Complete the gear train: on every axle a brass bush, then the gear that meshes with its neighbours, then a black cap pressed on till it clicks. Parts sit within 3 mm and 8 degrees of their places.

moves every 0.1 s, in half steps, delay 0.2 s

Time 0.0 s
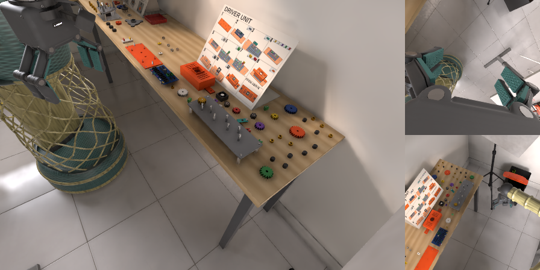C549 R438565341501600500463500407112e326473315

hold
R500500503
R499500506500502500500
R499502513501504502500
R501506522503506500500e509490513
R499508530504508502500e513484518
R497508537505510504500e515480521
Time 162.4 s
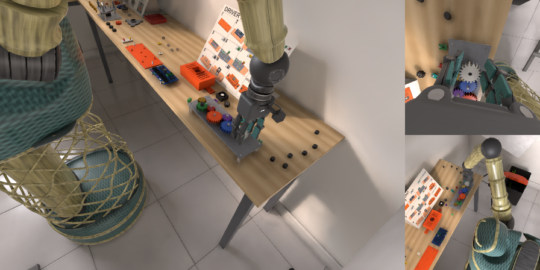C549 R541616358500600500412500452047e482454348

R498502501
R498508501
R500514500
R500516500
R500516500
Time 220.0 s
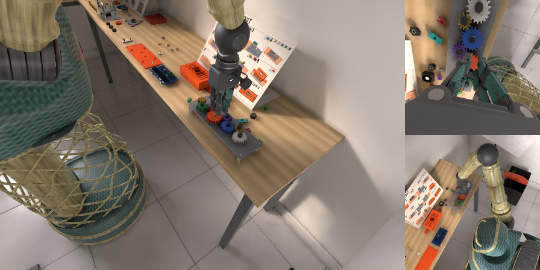C549 R521609381500600500417500445015e469445362

hold
hold
hold
hold
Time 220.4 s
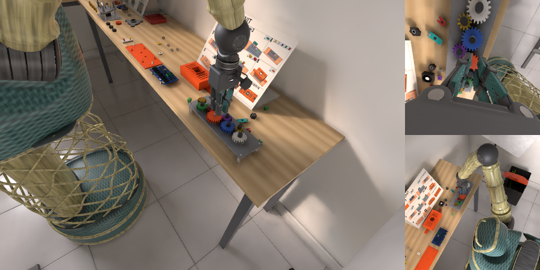C549 R521610380500600500417500445015e469445362

hold
hold
R501514502
R501526502498500501500
R501530502
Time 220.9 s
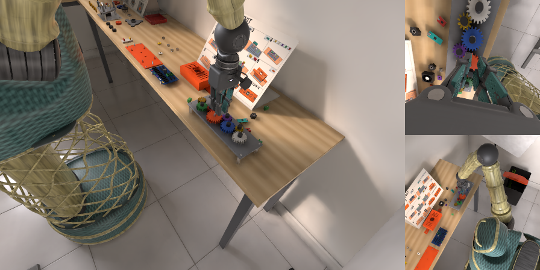C549 R521610381500600500417500445015e469445362

R501524502
R499512498
hold
hold
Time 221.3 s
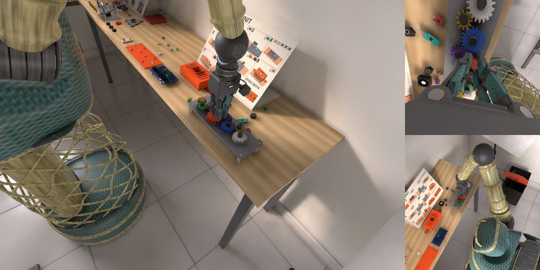C549 R521616381499600500417499445015e475448365

hold
R500500503
R500502503
R501506502
R500510500
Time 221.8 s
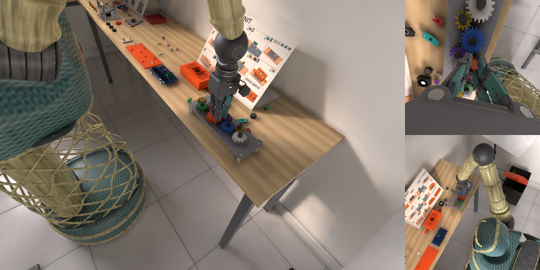C549 R521616381500600500417500445015e475448365

R500512500
R498512501
R498512501
R500512500
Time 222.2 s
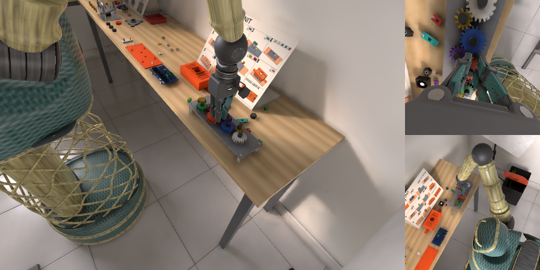C549 R521618381500600500417499445015e477450366

hold
hold
R500506500499500498500
R498502501
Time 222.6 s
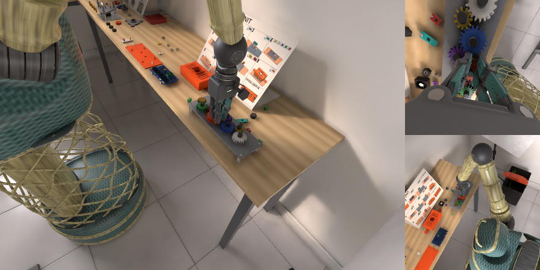C549 R521619381499600500417500445015e478450365

R501496502
R501492502
hold
hold
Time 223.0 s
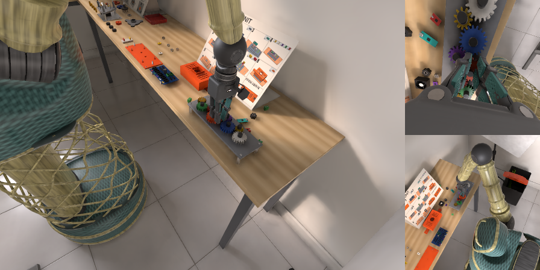C549 R521619381500600500417500445015e477450366

R501492502500500500510
R501492502500500500507
hold
R497498500
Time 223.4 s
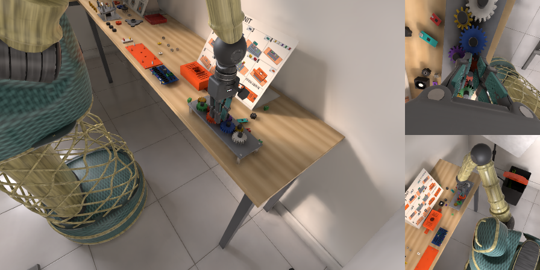C549 R521618381500600499417499445017e477450367

hold
hold
hold
R497478500500500500503e484488482
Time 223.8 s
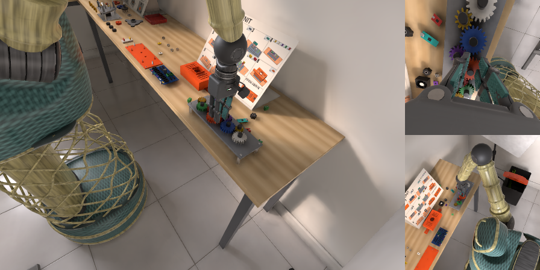C549 R521618381500600499417500445022e476449367

R493454500500500500529e458474473
R480428497e427458471
R469408495500500500540e403450469
R465398496500500500526e390448464
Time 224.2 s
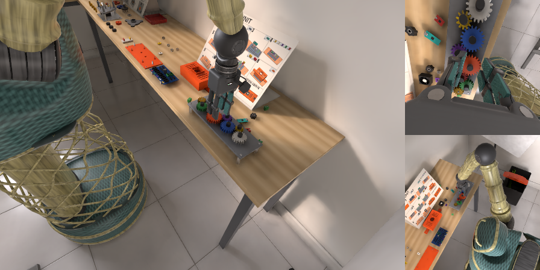C549 R520611380500600500417500445048e472447363

R465402496500500500527e387454483
R472422496e397464542
R480444500e417476587
R491472504500500503500e455490567
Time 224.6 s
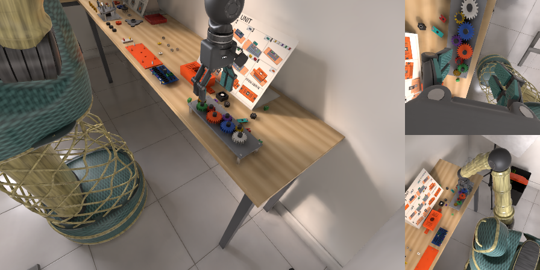C549 R513590379501600500417501445090e449436357

R498492501e487498527
Re501500504
hold
hold
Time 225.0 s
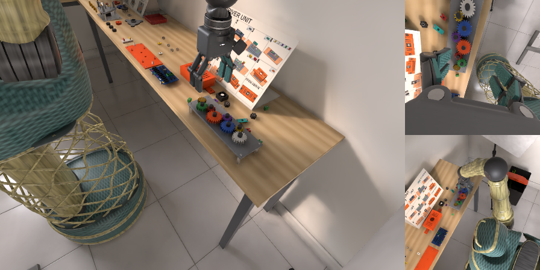C549 R511585379500600500417500445090e438433369

hold
hold
hold
hold
